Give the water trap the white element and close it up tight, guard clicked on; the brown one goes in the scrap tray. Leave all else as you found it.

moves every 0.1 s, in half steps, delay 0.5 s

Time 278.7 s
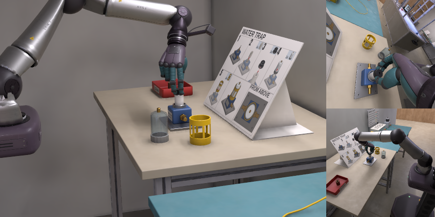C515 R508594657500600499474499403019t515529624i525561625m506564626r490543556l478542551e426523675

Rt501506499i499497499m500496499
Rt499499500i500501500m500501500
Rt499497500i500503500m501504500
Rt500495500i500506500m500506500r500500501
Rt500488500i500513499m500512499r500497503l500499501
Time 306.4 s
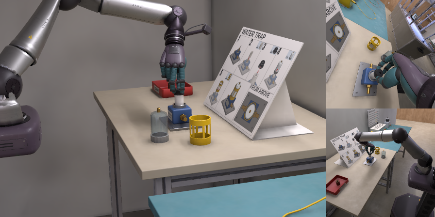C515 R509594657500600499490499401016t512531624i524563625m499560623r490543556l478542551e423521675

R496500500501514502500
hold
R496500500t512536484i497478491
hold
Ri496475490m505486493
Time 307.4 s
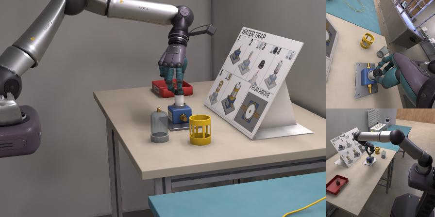C515 R508594657500600499471499404014t513531624i526564626m501555622r490543556l478542551e427524675

Rt500495500i503503500m497505500
Rt502485500i501513499m498518501r500498504l501498503
Ri499512499m501522502r500499503l500499503
Rt501491500i498507499m505522502r500498507l500499504
Rt501498500i498501500m504507501r500500504l500499502
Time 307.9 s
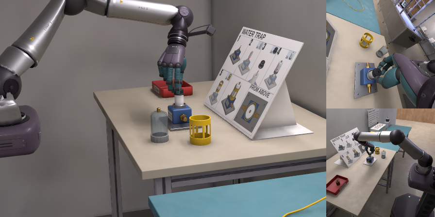C515 R507594657499600500470499405016t514530624i523567626m503555622r490543556l478542551e427524675

Rm504499501l501498504
Rt500501500m503495500r500500502
Ri500499500r500500502l501499504
Rm501499500r500500502l500500502
Rr500500502
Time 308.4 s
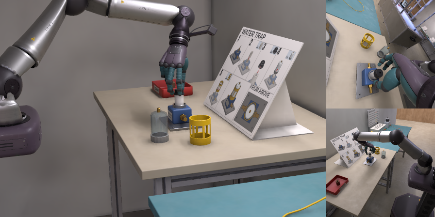C515 R508594657500600500470500405048t515516624i525578625m501578624r490542560l478541554e428524675

Rl500500501
Rr500499501
R499496496t500494500i500507500m500507500
R499488496500496500500t500488500i500512500m500512500
R497476499500490500500
R497468499500486500500
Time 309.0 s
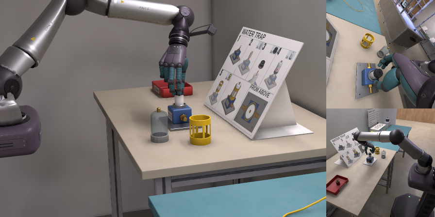C515 R508594657500600500470500404046t515516624i524577625m506577625r490541565l478539559e428524675

R499462498500484500500
R498464494500482500500
R497466493500478500500
R496472489500474500500
R495476487500472500500
R494482485500472500500
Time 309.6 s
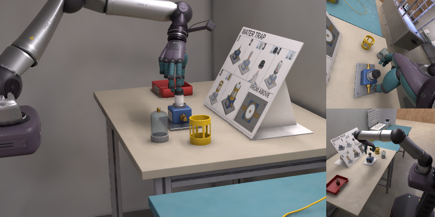C515 R508590657500600500476500403069t515505624i524588625m506589625r490540566l478539560e426523674

R492488484500470500500
R490492480500470500500
R490494478500468500500
R489496476500466500500
R490498478500464500500
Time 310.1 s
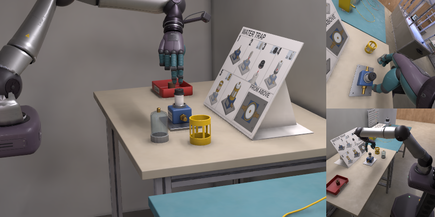C515 R508584656500600500495500400069t515504624i524589625m506589625r490540566l478539560e421517672

R489498476500464500500
R490498474501464497500
R490498474501462497500
R490500474500460500500
R490500474500460500500
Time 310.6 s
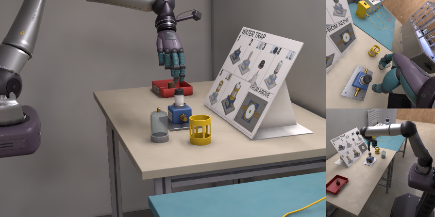C515 R506582652499600500520500402069t515504624i524589625m506589625r490540566l478539560e413510667

R489500472500460500500
R488498473500460500500
R488498473500458500500
R488498473499458498500
R489498472501458497500
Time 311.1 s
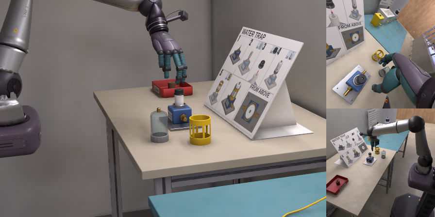C515 R504582647500600500548500412069t515504624i524589625m506589625r490540566l478539560e405503660

R489498472502458499500
R489500472500456500500
R489500470500456500500
R489500470500456500500
R487500471500458500500
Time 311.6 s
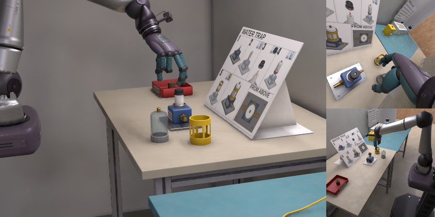C515 R502582641500600499573500432069t515504624i524589625m506589625r490540566l478539560e399497649

R488500473502458499500
R488498473502458499500
R487498471500458500500
R489498470500458500500
R489500472500458500500
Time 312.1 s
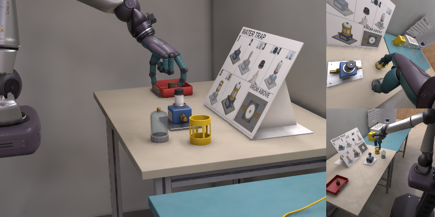C515 R499583635500600500592500461069t515504624i524589625m506589625r490540566l478539560e393493637

R490500474500458500500
R490502474500458500500
R491502476500460500500
R491504476500460500500
R492508479500462500500
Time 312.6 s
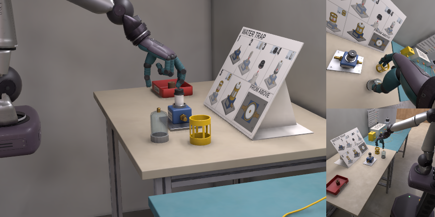C515 R497583629499600500600501492069t515504624i524589625m506589625r490540566l478539560e390492629

R492512479502464499500
R492516479501464497500
R492522479501466497500
R492528479500466500500
R494536483500468500500
